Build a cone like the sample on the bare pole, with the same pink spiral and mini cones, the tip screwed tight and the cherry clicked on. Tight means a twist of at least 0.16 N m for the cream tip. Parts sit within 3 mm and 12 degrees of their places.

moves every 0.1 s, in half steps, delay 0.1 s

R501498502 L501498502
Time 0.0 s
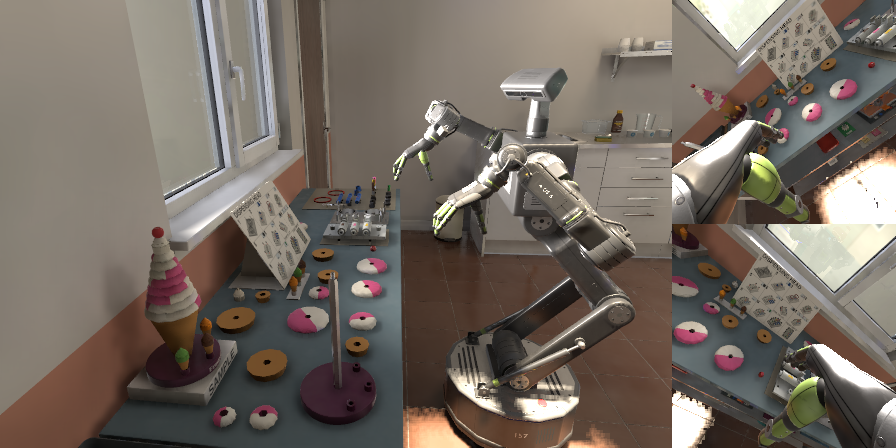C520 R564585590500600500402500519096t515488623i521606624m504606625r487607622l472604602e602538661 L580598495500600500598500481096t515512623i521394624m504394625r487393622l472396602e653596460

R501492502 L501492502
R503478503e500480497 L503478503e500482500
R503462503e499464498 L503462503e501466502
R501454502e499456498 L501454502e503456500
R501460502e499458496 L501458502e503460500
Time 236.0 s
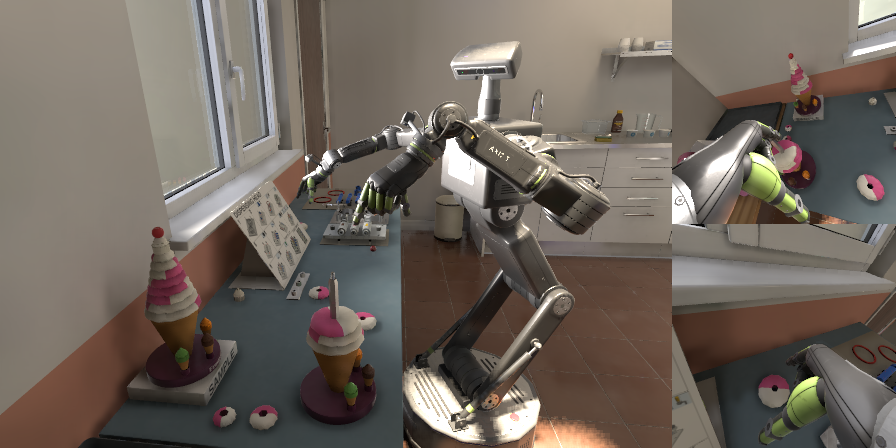C520 R462626666466592479448501586069t515489624i515603625m507544575r490540566l479539560e560564684 L522566444492598519594501534072t515512623i515394624m507457574r490460566l478460559e613561430

R510572528497532505500 L511458542496532498500
R504552517498520504500 L509466534497522500500
R501530507 L506476523498512501500
R498514501 L506486513500504500500
R498506501 L505494506
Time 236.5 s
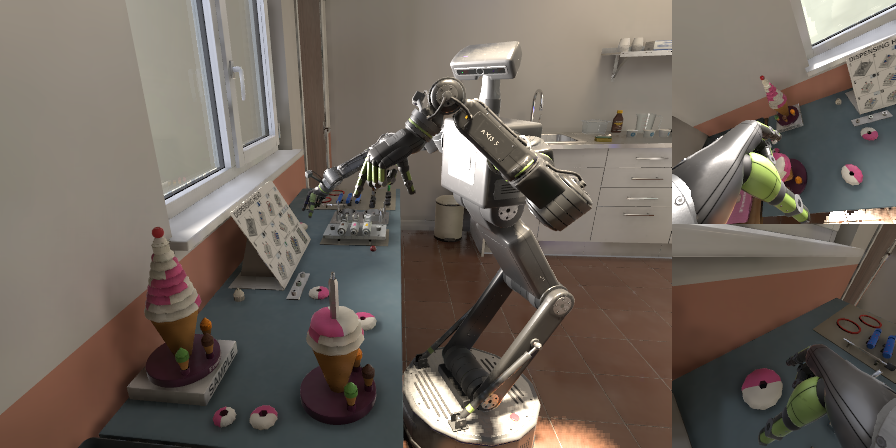C520 R463642672459590485468501595069t515489624i515603625m507544575r490540566l479539560e557571680 L524557454498599517599500512072t515512623i515394624m507457574r490460566l478460559e605559431

hold
hold
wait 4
R502496499 L500498500
hold
hold
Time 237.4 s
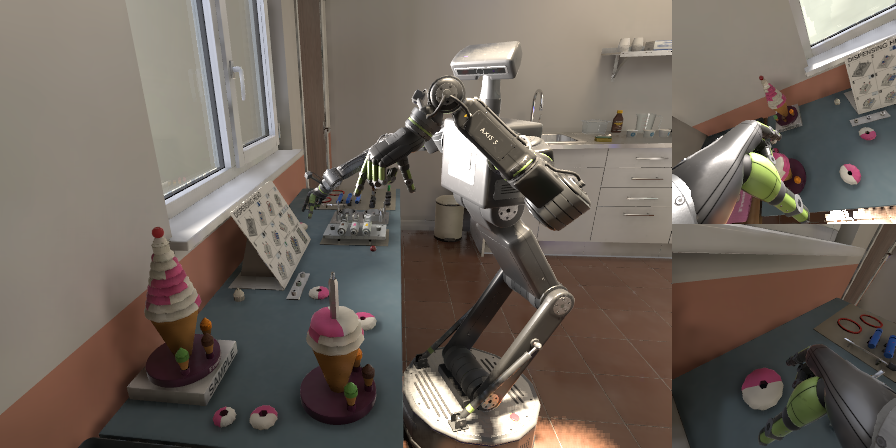C520 R462642672459590485468501595069t515489624i515603625m507544575r490540566l479539560e557571680 L524557454498598517599500512072t515512623i515394624m507457574r490460566l478460559e604559431

hold
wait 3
R496500501
R488504502 L503500500
R478512502
R470520504500502500500
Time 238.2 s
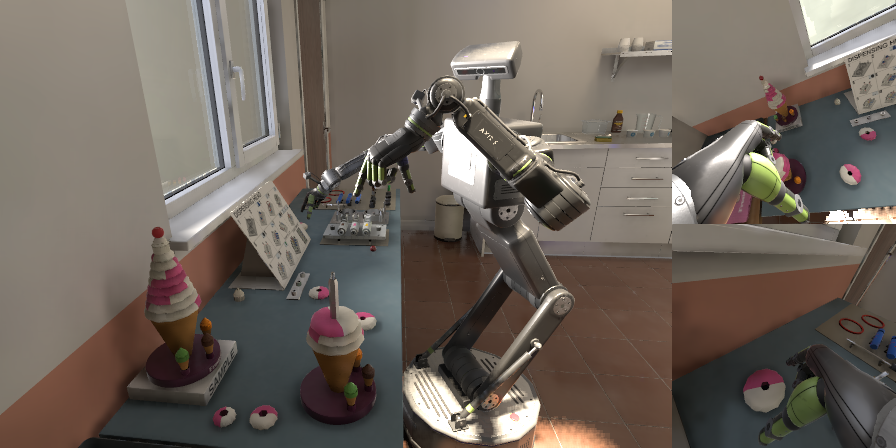C520 R459644672459590485468501595069t515489624i515603625m507544575r490540566l479539560e555573678 L524557454498599517599500512072t515512623i515394624m507457574r490460566l478460559e604559431

R465526505
R467530507
R478530505
R491528502
R498524501
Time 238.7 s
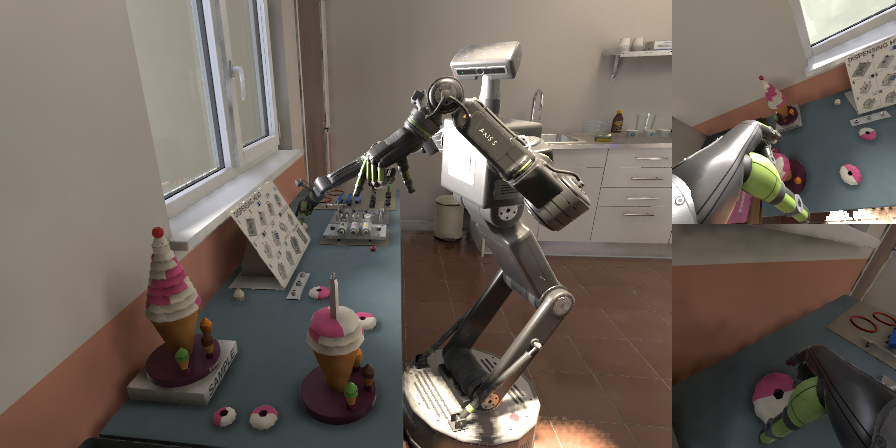C520 R452652674460590485468501595069t515489624i515603625m507544575r490540566l479539560e549579671 L524557454498599517599500512072t515512623i515394624m507457574r490460566l478460559e605559431

R503520500
R503514500
R502510499
hold
hold
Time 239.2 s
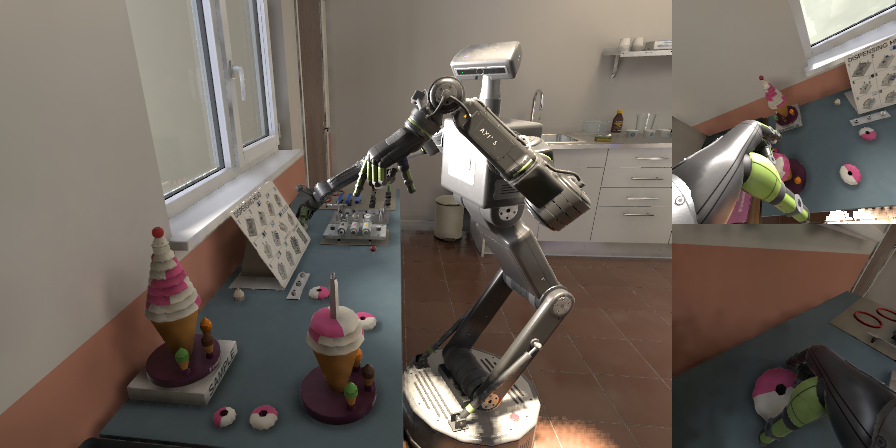C520 R452656674459590485468501595069t515489624i515603625m507544575r490540566l479539560e548581669 L524557454498599517599500512072t515512623i515394624m507457574r490460566l478460559e605559431

R503498500
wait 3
Rt500501500i500499500
R500500500t500505501i500495501
Rt500506501
R502500499t500506500i500499499
Rt500505500i500502499
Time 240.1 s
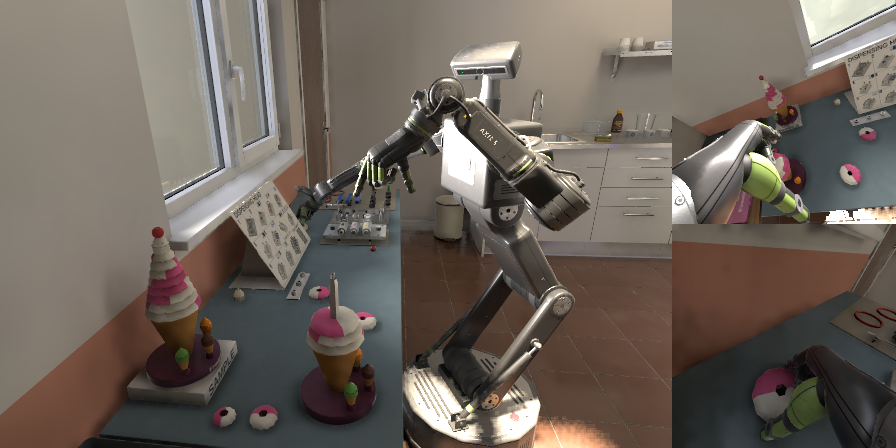C520 R452657674459590486468501595061t515494624i515595627m507544575r490540566l479539560e548581669 L524557454498598517599500512072t515512623i515394624m507457574r490460566l478460559e605559431

Rt500502500i500508498
Rt500504501i500502499m500500499l500500499
Rt500510502i500495501m500500497r500500497l500500497
Rt500513501i500488502
Rm500500497r500500497l501500497
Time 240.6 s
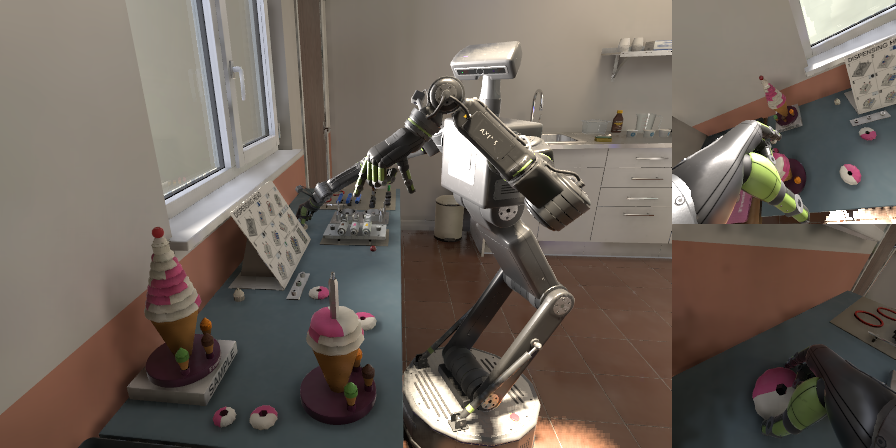C520 R452657673459590485468501595056t516499625i515596626m507544573r490540565l479539559e548581669 L524557454498598517599500512072t515512623i515394624m507457574r490460566l478460559e605559431

Rt499512501i500489502m500500497r500500497l501501498
Rt499512501i500488502m500500497l501501498
Rm500500497r500500497l500500498
Ri500489501m500500497l500500498
Rm500500497r500501497l500500498
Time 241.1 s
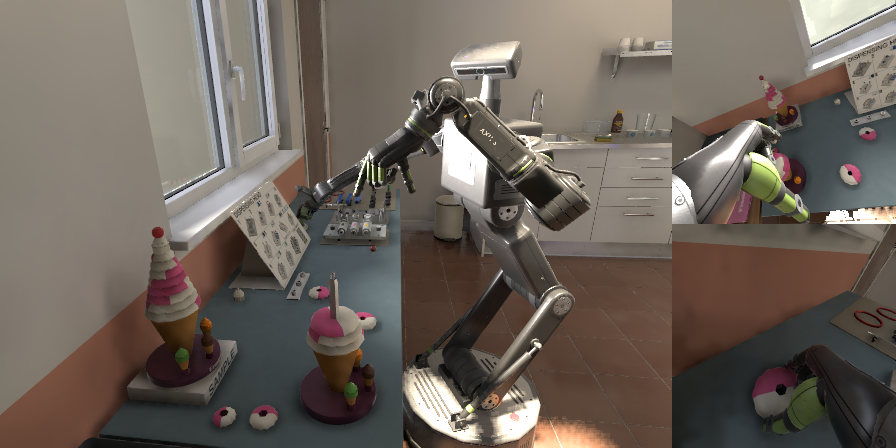C520 R452657674459590485469501595054t516501625i515595627m507544568r490540560l479540554e548581669 L524557454498598517599500512072t515512623i515394624m507457574r490460566l478460559e605559431

hold
Rm500500497r500501498l500501498
hold
hold
R503492500m500501499r500501499l500501499
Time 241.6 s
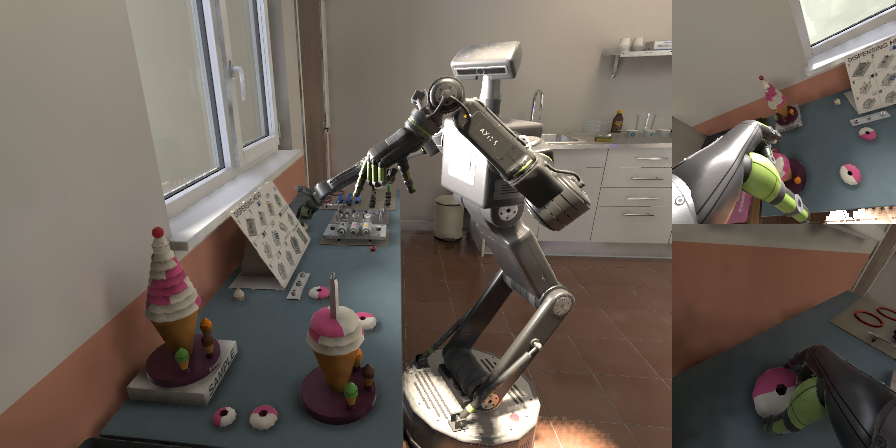C520 R452657674459590485468501595054t516501625i515595626m507544564r490541557l478541552e548581669 L524557454498598517599500512072t515512623i515394624m507457574r490460566l478460559e605559431

R503482500
R504464499e502478512
R507446499t499510500i501490501r499502499
R511424494i501496500
R515410490t500504499i500497499
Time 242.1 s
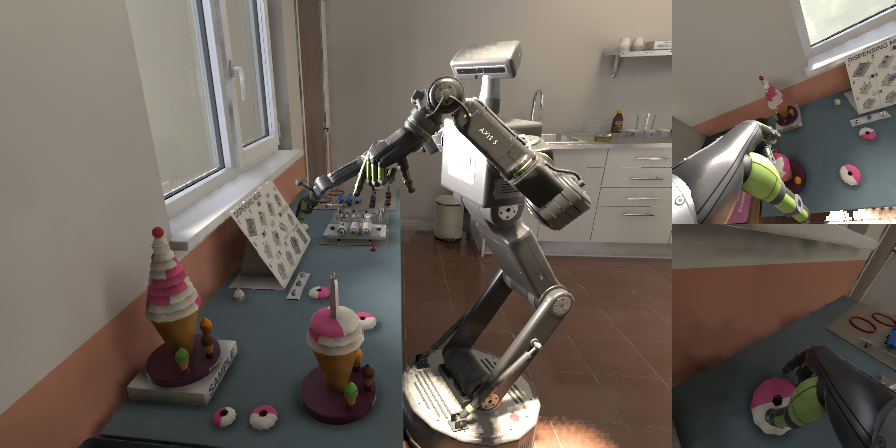C520 R453645673459590486469501595036t515513626i516583628m507545563r490543556l478542551e550575674 L524557454498598517599500512072t515512623i515394624m507457574r490460566l478460559e605559431

R517412489t500495499i499509498m500499511r500497510l501497509
R512450493t500498499i499508498
Rt500502499i500504498
R500498500t500504499
Rt500505500i500495500
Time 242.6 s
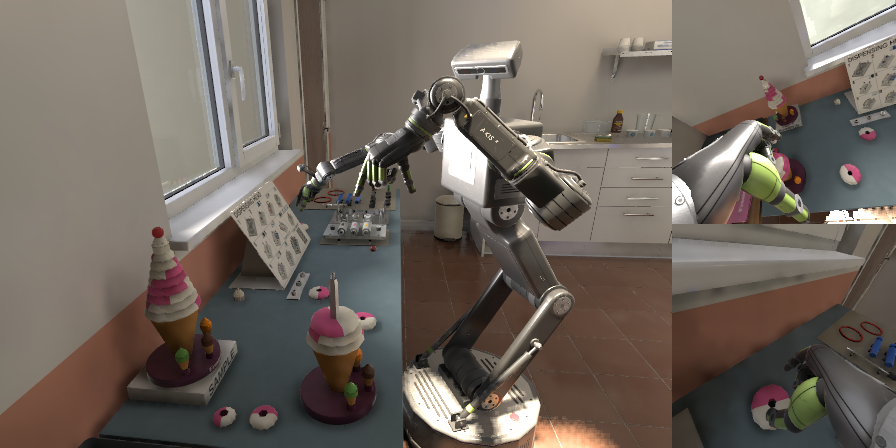C520 R455634671459590486469501595038t515513624i515589625m507544574r490540566l479539560e553571677 L524557454498598517599500512072t515512623i515394624m507457574r490460566l478460559e605559431

Rt500504500i500493500
hold
Rt500502500i500494500
Rt500502500i500495500
Rt500502500i500495500
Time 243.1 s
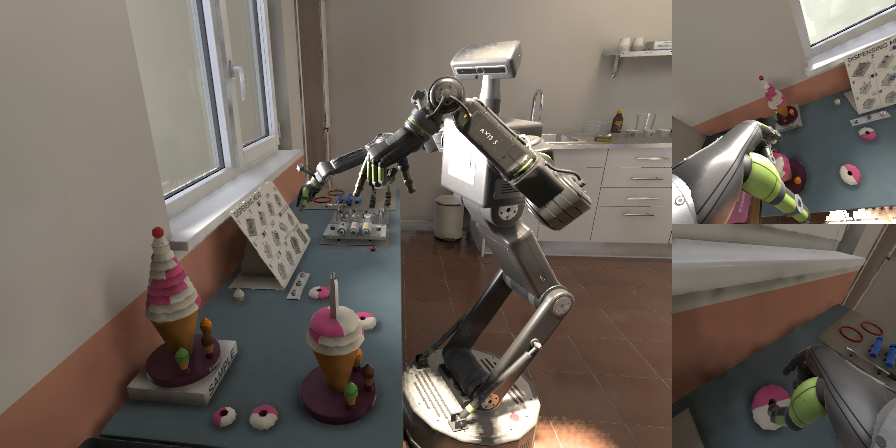C520 R455634671459590486469501595029t515518624i515580625m507544574r490540566l479539560e553570677 L524557454498598517599500512072t515512623i515394624m507457574r490460566l478460559e605559431

Rt500503500i500495500
Rt500498500i500495500
Ri500496500
Ri500496500
Ri500496500
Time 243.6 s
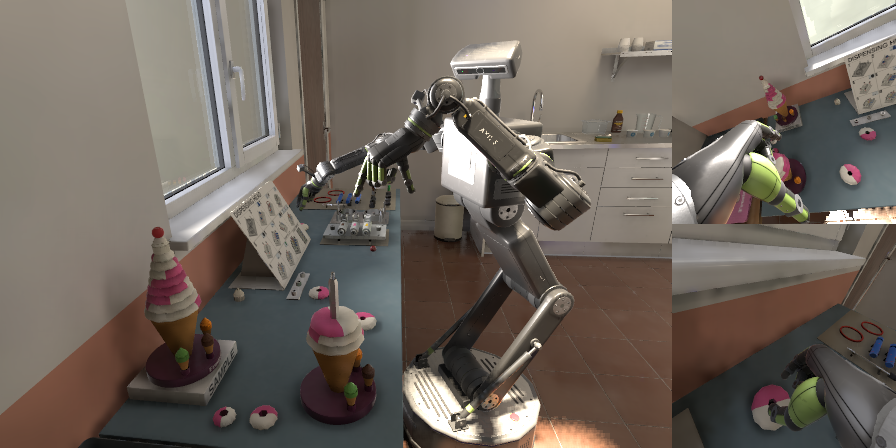C520 R455634671459590486469501595026t515518624i515573625m507544574r490540566l479539560e553570677 L524557454498598517599500512072t515512623i515394624m507457574r490460566l478460559e605559431

Ri500496500
Ri500496500
Ri500496500
Ri500496500
Ri500496500
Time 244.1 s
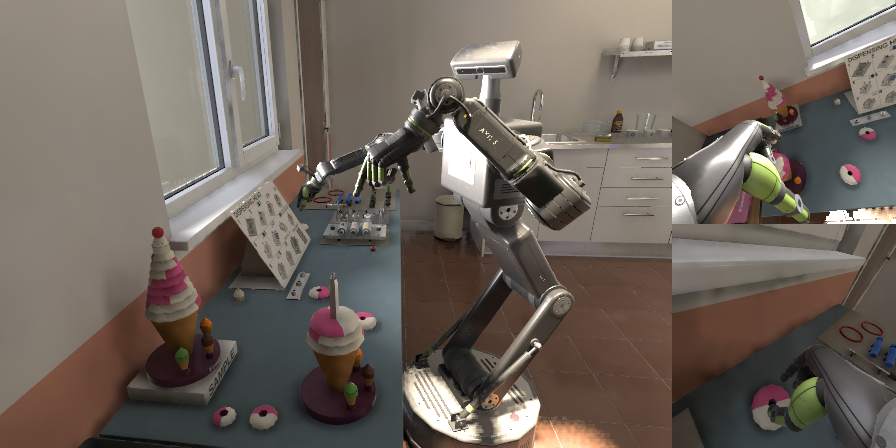C520 R455634671459590486469501595023t515517624i515567625m507544574r490540566l479539560e553570677 L524557454498598517599500512072t515512623i515394624m507457574r490460566l478460559e605559431

Ri500496500
Ri500496500
Ri500496500
Ri500496500
Ri500495500
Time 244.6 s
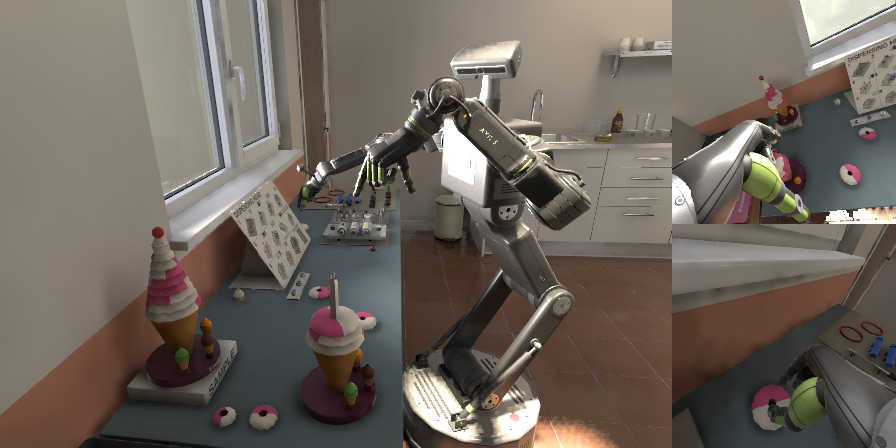C520 R455634671459590486469501595020t515517624i516560625m507544574r490540566l479539560e553570677 L524557454498598517599500512072t515512623i515394624m507457574r490460566l478460559e605559431

Ri501495500
Ri501495500
Ri501495500
Ri500495500
Rt500507499i500496498
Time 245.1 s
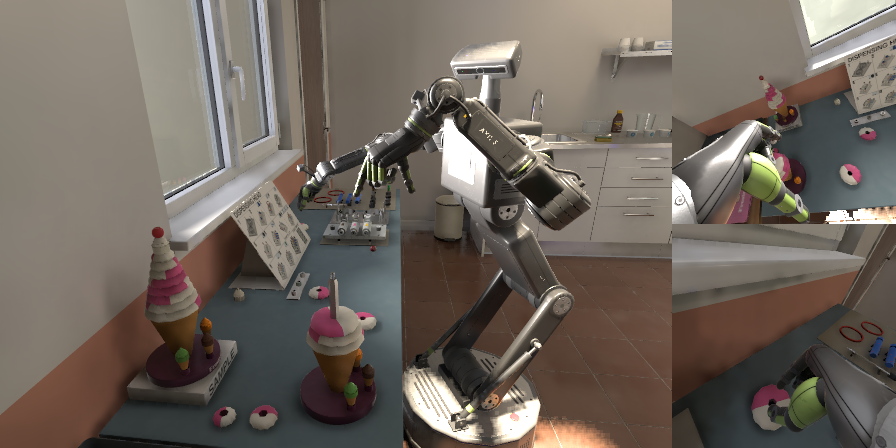C520 R455634671459590486469501595017t515517624i517554626m507544574r490540566l479539560e553570677 L524557454498598517599500512072t515512623i515394624m507457574r490460566l478460559e605559431

Rt501514498i502491496m500500498r500501498l500501498
Rt500507500i500499500m499500500r500500501l500501500
Rt500504501r500500501
Rt499502501i499503502l500500501
Rt500505500m500500501
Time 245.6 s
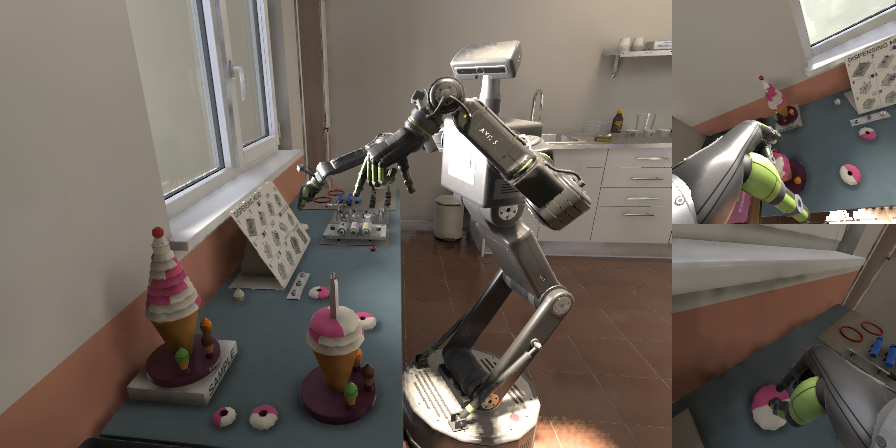C520 R455634671459590486469501595005t515527624i517550625m506544574r490540566l478540559e553570677 L524557454498598517599500512072t515512623i515394624m507457574r490460566l478460559e605559431

Rt500507500
Rt500506500
Rt500505500
Rt500505500
Rt500505500
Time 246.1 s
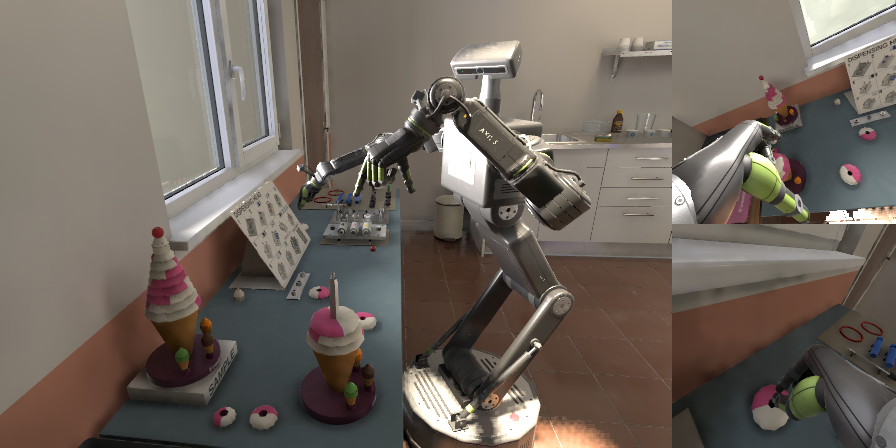C520 R455634671459590486469501595000t515535624i517549625m506544574r490540566l478540560e553570677 L524557454498598517599500512072t515512623i515394624m507457574r490460566l478460559e605559431

Rt500505500
Rt500506500
Rt500503499i500499500
Rt500505498i500497499m500500499r500500499l501500499
Ri501496499m500500498r500500498l501500498
Rt501505498i501495498m500500497r500500497l500500497
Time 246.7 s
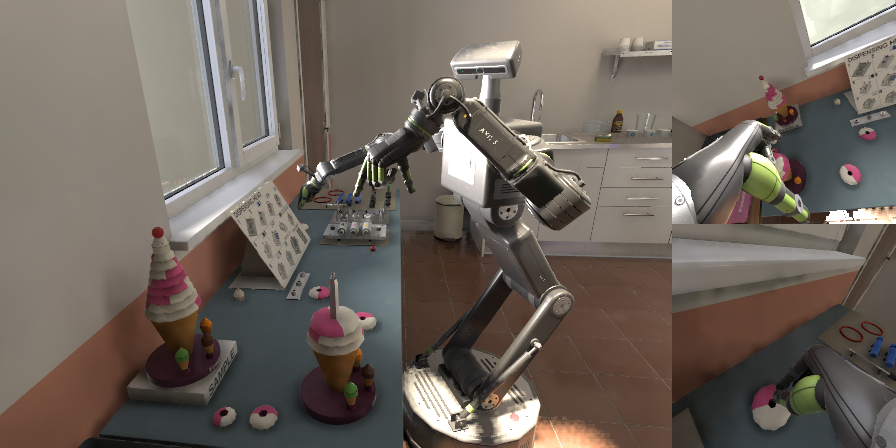C520 R455634671459590486469501595000t515539624i517551625m506544574r490540566l479540559e553570677 L524557454498598517599500512072t515512623i515394624m507457574r490460566l478460559e605559431

Rm500500497r500500497
Ri500497499m500500497r500500497l500500498
Rt500505499i500499500r500501499
Rt500505499l501500500
R500496503t500501500i500503501m500500501
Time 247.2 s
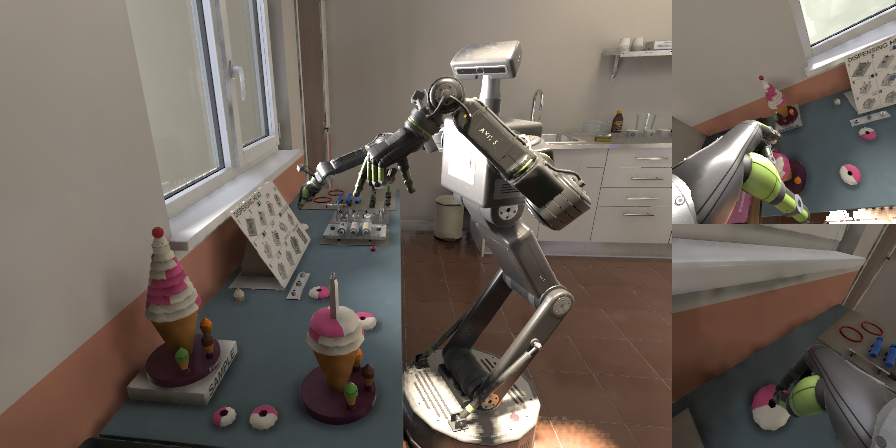C520 R455634671459590486469501595000t515538625i517550625m506544570r490541562l478540556e553570677 L524557454498598517599500512072t515512623i515394624m507457574r490460566l478460559e605559431

R496494508t500482503i498521504m500500502r500500502l500500502
R491492515500496500500t500462502i497543502m500500504
R488490520500490500500t501454498i499544499m500500504r500499503l500500502
R486488524500484500500i500533496m500500502r500500502
R484486528501478502500i500517496m500500501r500500502l500500501
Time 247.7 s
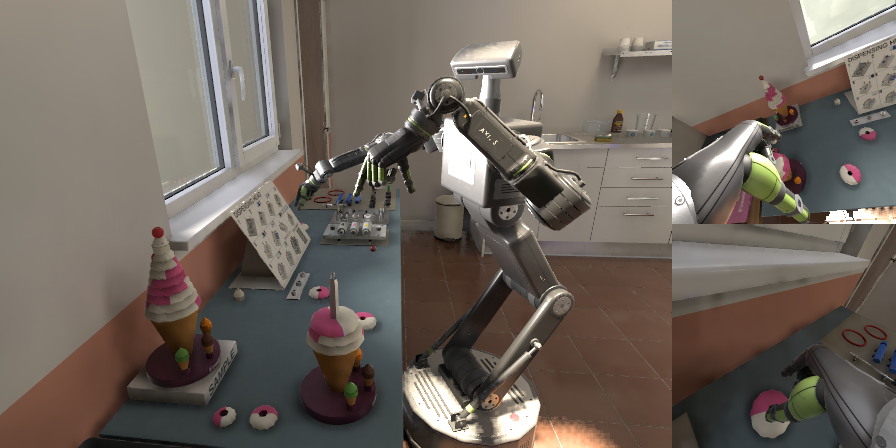C520 R453633675461590483464501593055t515498626i515592627m506544574r490540565l478540558e553570678 L524557454498598517599500512072t515512623i515394624m507457574r490460566l478460559e605559431

R483486532501472502500i500508498
R479484535498468501500l500499501
R478482536498466501500
R479482535501468502500
R483486530503474503500l501500500
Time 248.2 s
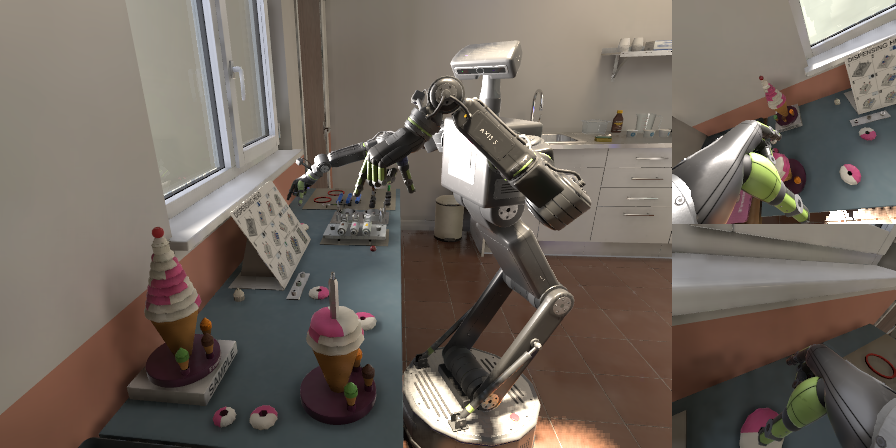C520 R447629684467590472439502579070t515489623i515604624m506544574r490540566l478539560e553569678 L524557454498599517599500512072t515512623i515394624m507457574r490460566l478460559e605559431

R489488522501480502500
R496488514501484502500
R502492506501488502500
R510498500501488502500
R515504493500484500500
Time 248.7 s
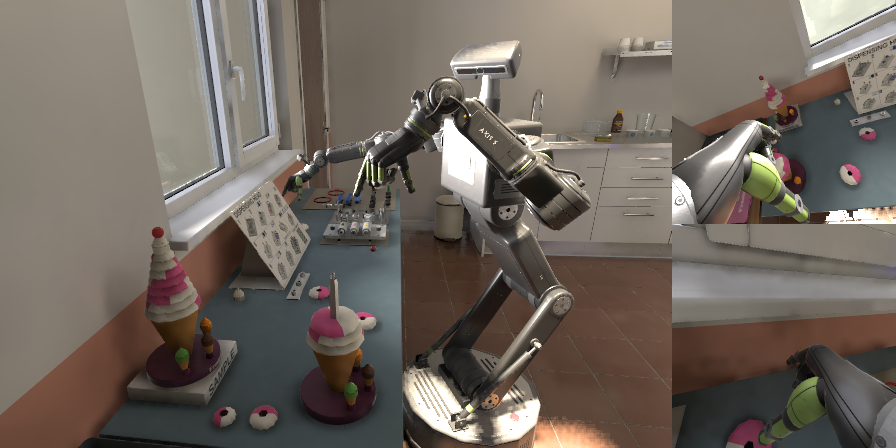C520 R445628688471590468427501568070t515489623i515604624m506544574r490540566l479539560e552569677 L524557454498599517599500512072t515512623i515394624m507457574r490460566l478460559e605559431

R521512485500478500500
R527516483501472502500
R530520480500468500500
R530524480500466500500
R530524483501466502500
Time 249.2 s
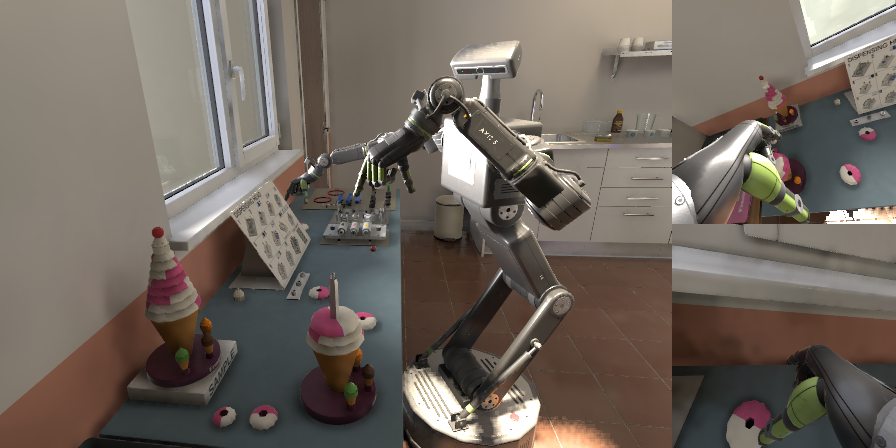C520 R451632683480590461412501548070t515489623i515604624m506544574r490540566l479539560e556572679 L524557454498599517599500512072t515512623i515394624m507457574r490460566l478460559e605559431

R527524483501468502500
R524522483500470500500
R520520486500476500500e495510494
R515516487500484500500
R510512490500492500500
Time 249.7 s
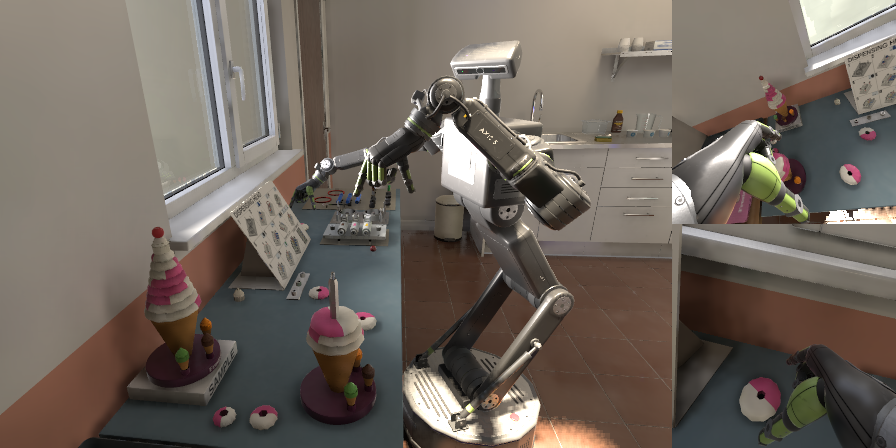C520 R458639679491590458403501523070t515489623i515604624m506544574r490540566l479539560e557575679 L524557454498599517599500512072t515512623i515394624m507457574r490460566l478460559e605559431

R506510492500496500500
hold
R504500499
hold
hold
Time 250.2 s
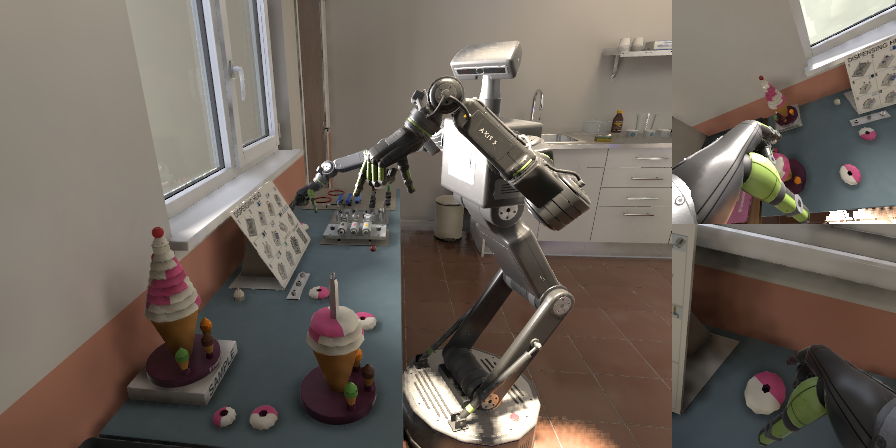C520 R459641678492590457402501520070t515489623i515604624m506544574r490540566l479539560e557576678 L524557454498599517599500512072t515512623i515394624m507457574r490460566l478460559e605559431

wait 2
R499500496
R495506491
R487516485
R482524478
R483532476
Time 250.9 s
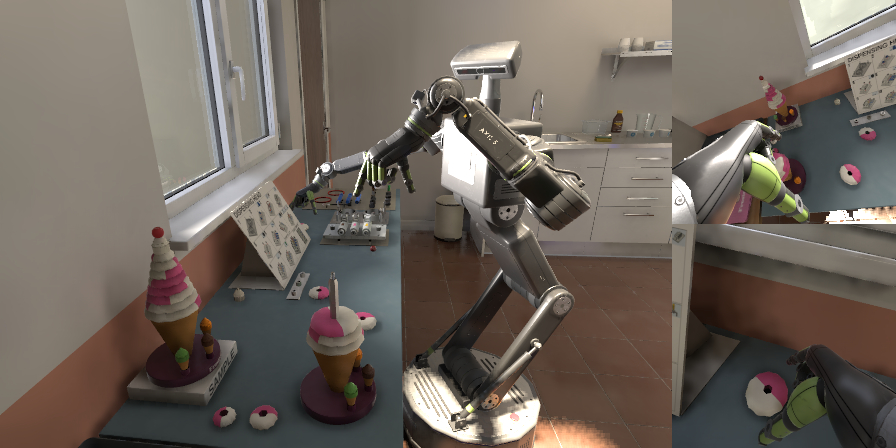C520 R457644675492590457402501520070t515489623i515604624m506544574r490540566l479539560e553579675 L524557454498599517599500512072t515512623i515394624m507457574r490460566l478460559e605559431

R484536480503500500500
R489538486
R495536491
R500528497
R503520500
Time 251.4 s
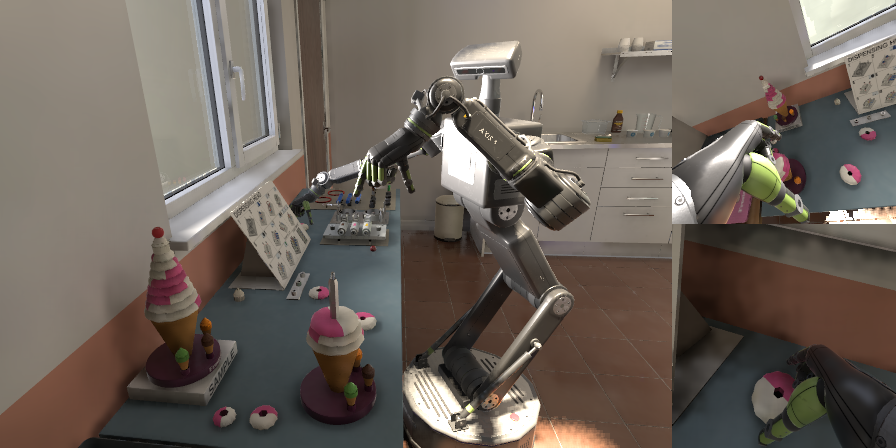C520 R453655671492590458402501520070t515489623i515604624m506544574r490540566l479539560e548585666 L524557454498599517599500512072t515512623i515394624m507457574r490460566l478460559e605559431

R503514500
R503510497
R502504499
hold
hold
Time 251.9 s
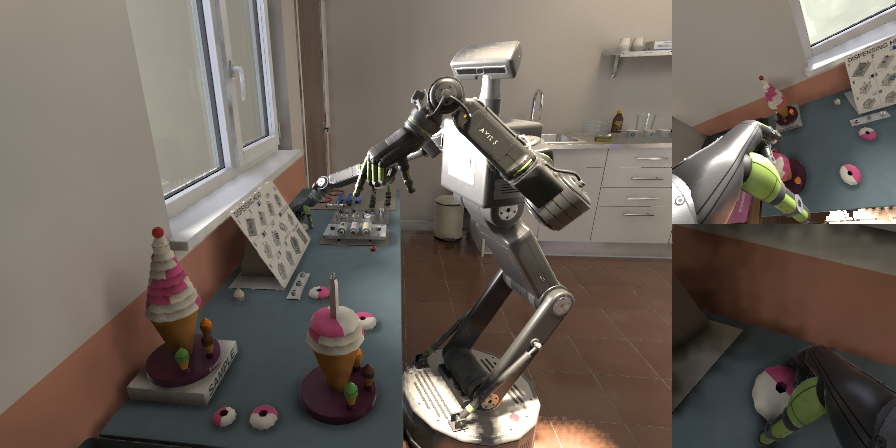C520 R453658671492590458402501520070t515489623i515604624m506544574r490540566l479539560e546587663 L524557454498599517599500512072t515512623i515394624m507457574r490460566l478460559e605559431

hold
hold
R503498500
R503502500
hold
hold
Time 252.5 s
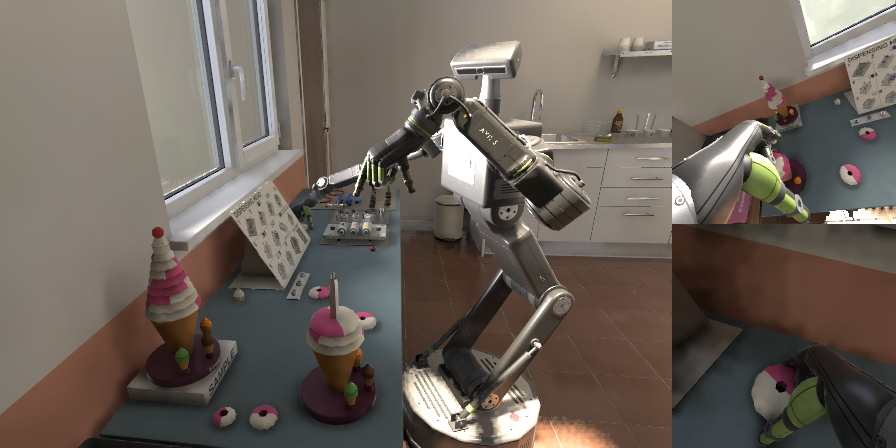C520 R453659671492590458402501520070t516489623i515604624m506544574r490540566l479539560e545587663 L524557454498599517599500512072t515512623i515394624m507457574r490460566l478460559e605559431

Rt499500500
hold
Rt499501500
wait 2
R502500499
R502502499
hold
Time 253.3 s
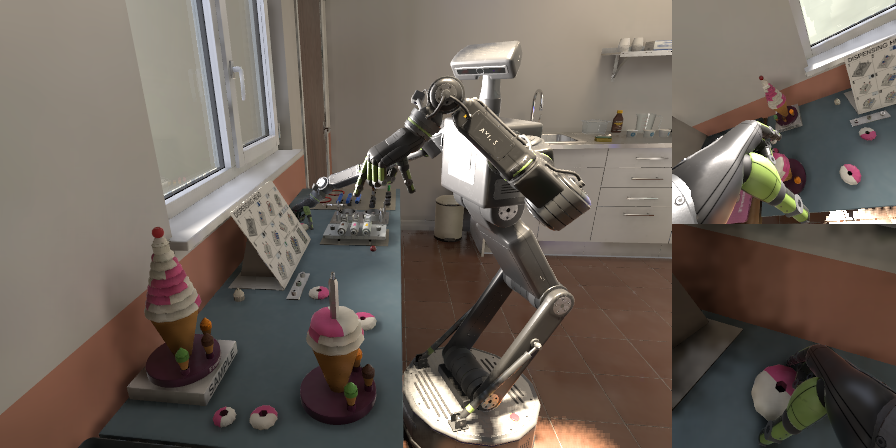C520 R453659671492590458402501520071t515489623i515604624m506544574r490540566l479539560e545587662 L524557454498598517599500512072t515512623i515394624m507457574r490460566l478460559e605559431

R503502497
hold
hold
Rt499510502i500491501
hold
R502500499t500509501i500492501
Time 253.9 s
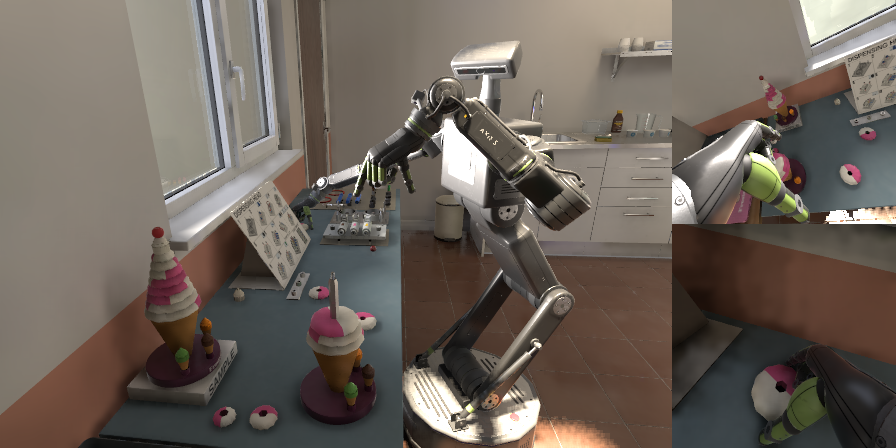C520 R453659671492590458402501520064t516492624i515599625m506544574r490540566l479539560e545587662 L524557454498598517599500512072t515512623i515394624m507457574r490460566l478460559e605559431

Rt499507501i499493501
Rt499506500i500493500
Rt499506500
R504504499t499503501i500498501
Rt499509502i500494502m500500499r500500499l500500499
Rt499514502i500488502m500500497r500500497l500500497
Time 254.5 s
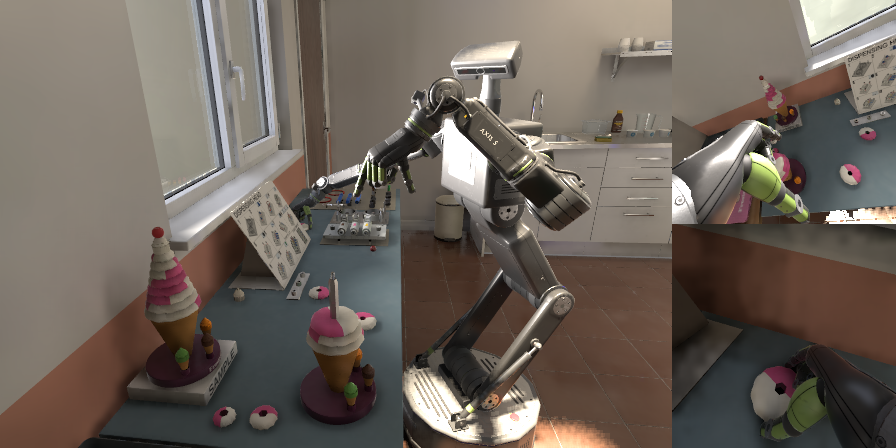C520 R453658671492590458402501520059t517496624i516595626m506544574r490540566l479539559e545587662 L524557454498598517599500512072t515512623i515394624m507457574r490460566l478460559e605559431

Rt499517502i500484501l501500497
Rt499517501m500500497r500500497
Rm500500497r500500497l501501497
Rm500500497
Rm500500497r500500497l500500498
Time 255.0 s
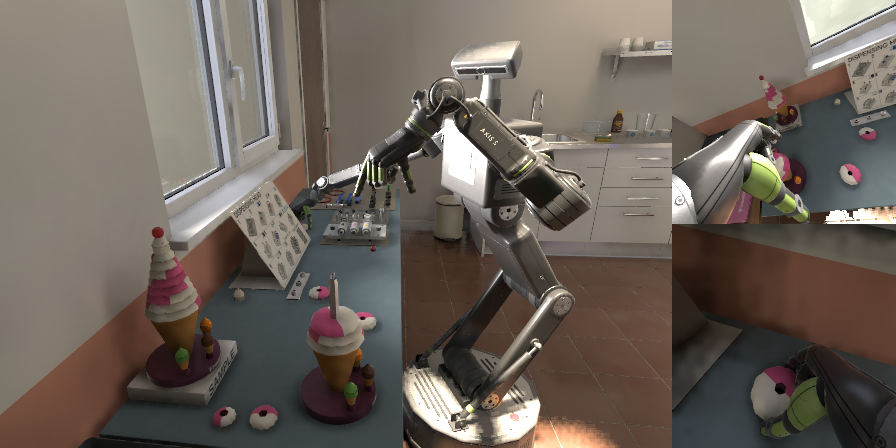C520 R453658671492590458402501520057t517497625i515594626m506544569r490540561l479540555e545587662 L524557454498598517599500512072t515512623i515394624m507457574r490460566l478460559e605559431

Rm500500497r500500497l500500498
hold
Rm500500497r500501497l500501498
hold
R503500497m501500497l500501499
R504494499
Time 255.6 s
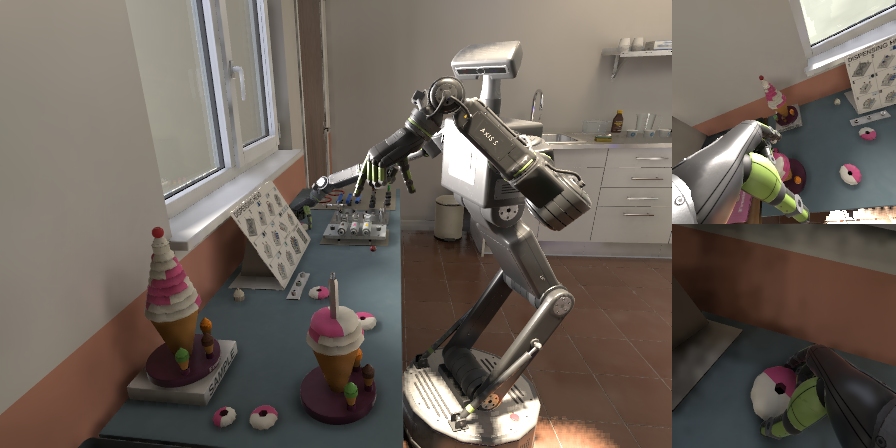C520 R453658671492590458402501520057t517497624i515594626m506544564r490541557l479540552e545587662 L524557454498598517599500512072t515512623i515394624m507457574r490460566l478460559e605559431

R507482499m500501499r499501499l500501499
R513464497
R524448491498498501500
R537436485498496501500r500502499
R548432479500488500500e547444560
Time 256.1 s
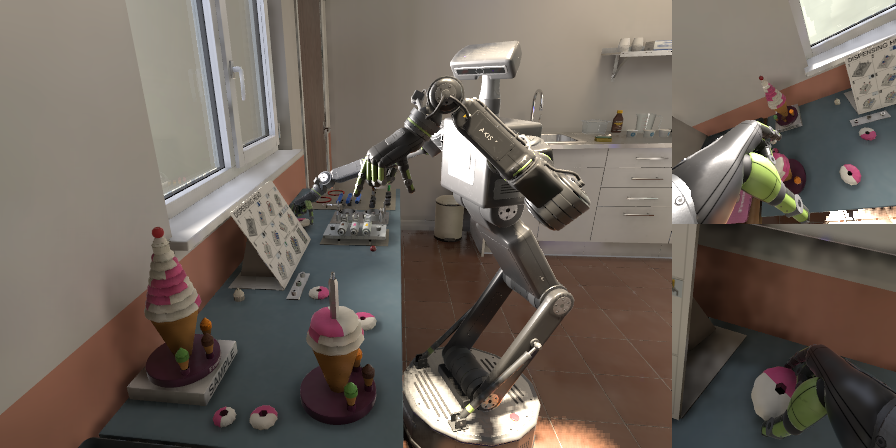C520 R457650670492590458402501519057t515497624i515594626m506545563r490542556l478542551e553583672 L524557454498599517599500512072t515512623i515394624m507457574r490460566l478460559e605559431

R551432474500478500500
R553432467500470500500
R555430460500466500500
R556428452498462501500
R552430444497462500500
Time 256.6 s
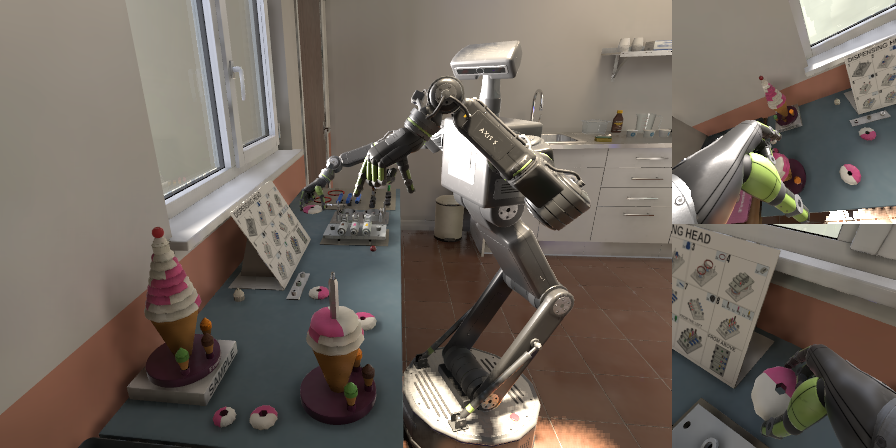C520 R473630660504591458400500492057t515497624i515594626m506545563r490543556l478542551e567567687 L524557454498599517599500512072t515512623i515394624m507457574r490460566l478460559e605559431

R543432436499462498500
R536434427500462500500
R525440417500462500500
R515448410500462500500
R508456406498462501500
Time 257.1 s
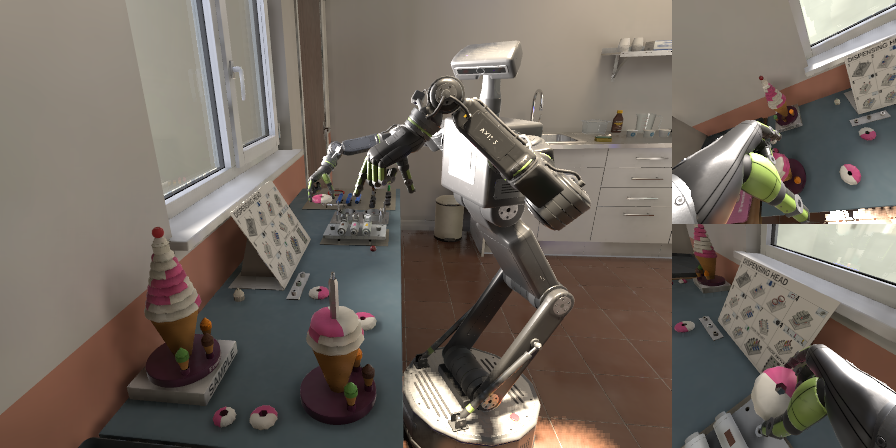C520 R481616642517591462408501461057t515497624i515594626m506545563r490543556l478542551e568564688 L524557454498599517599500512072t515512623i515394624m507457574r490460566l478460559e605559431

R504462404498462501500
R500468402500462500500e440516461
R497474399500464500500
R497480399500464500500
R497486399499464498500
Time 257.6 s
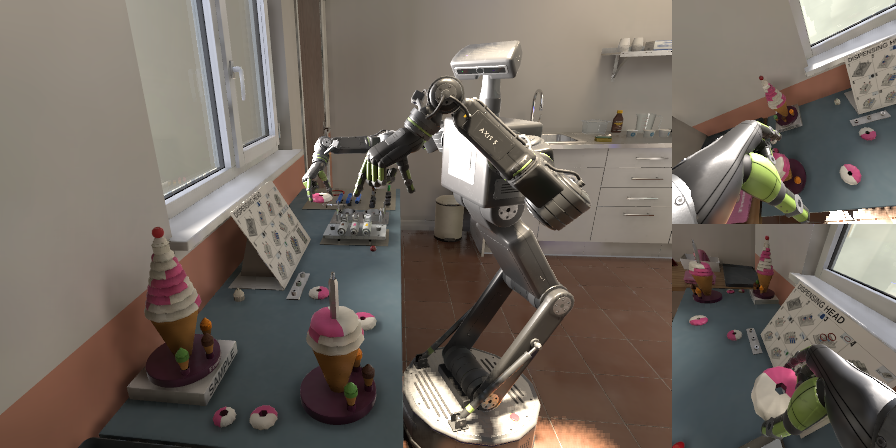C520 R482608615530591470427501432057t515497624i515594626m506545563r490543556l478542551e554568679 L524557454498599517599500512072t515512623i515394624m507457574r490460566l478460559e605559431

R497488404500468500500t502516502
R499488413500472500500
R500490425498480501500
R499492436498490501500
R500492456
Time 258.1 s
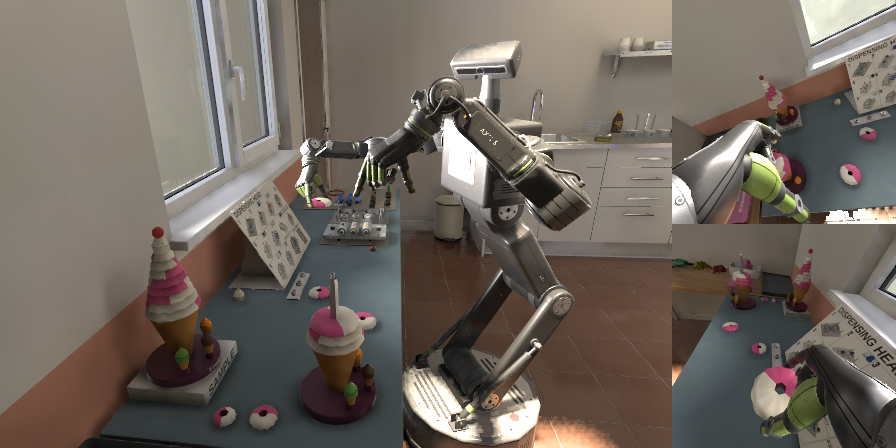C520 R481606592537590478447501415057t517497625i515594626m506545563r490543556l478542551e539572662 L524557454498598517599500512072t515512623i515394624m507457574r490460566l478460559e605559431

R501494473500500500500
R500496487
R500498497t500516501
hold
hold
hold
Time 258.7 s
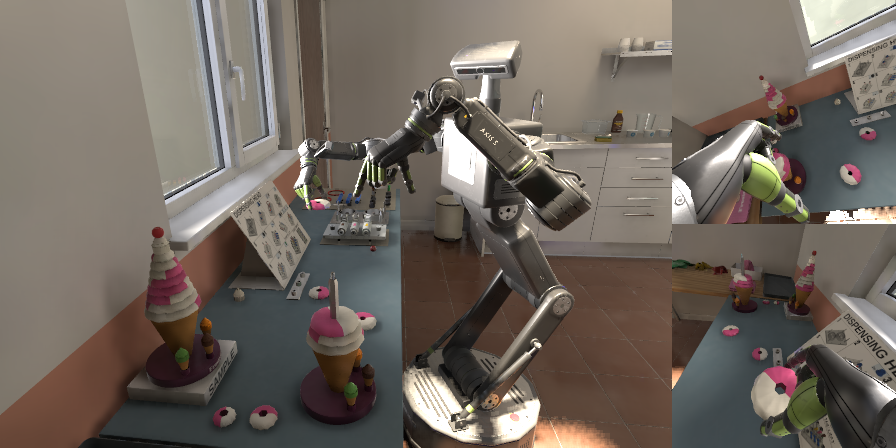C520 R480605586537590478447501415057t516497625i515594626m506545563r490543556l478542551e536573658 L524557454498598517599500512072t515512623i515394624m507457574r490460566l478460559e605559431

hold
hold
R503498503
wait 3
B502503501
B505509504
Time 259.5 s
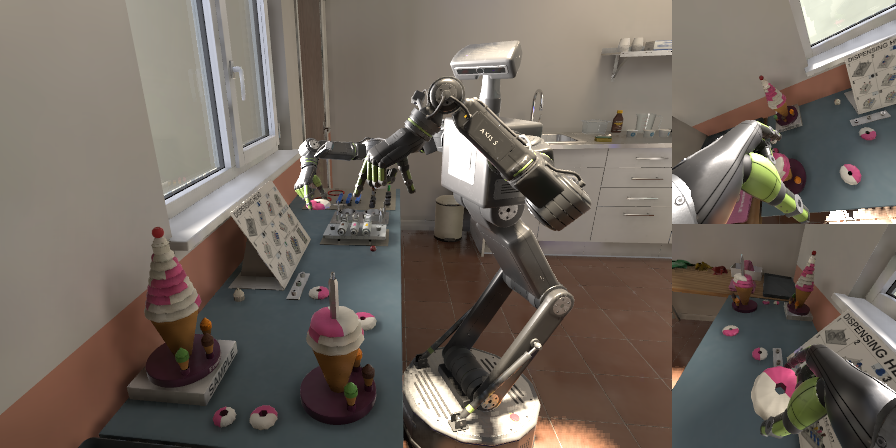C520 R480605586537590478447501415057t516497625i515594626m506545563r490543556l478542551e535573658 L524557454498599517599500512072t515512623i515394624m507457574r490460566l478460559e605559431

B509517508
B514526512
B519534515
B522541517
Rt499516501 B525546520
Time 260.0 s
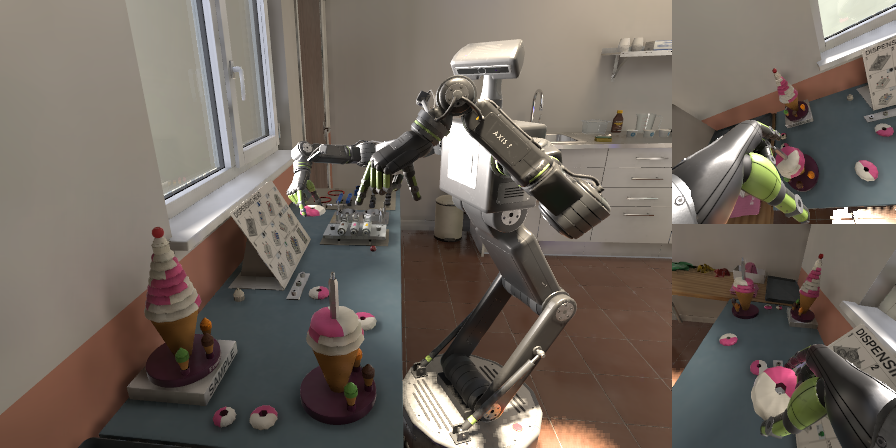C520 R474605562538590480451501413057t516497625i515594626m506545563r490543556l478542551e526573636 L524557432497599517599500517072t515512623i515394624m507457574r490460566l478460559e606559413

B527551523
B529555525
B531558525
B532559526
B532560526
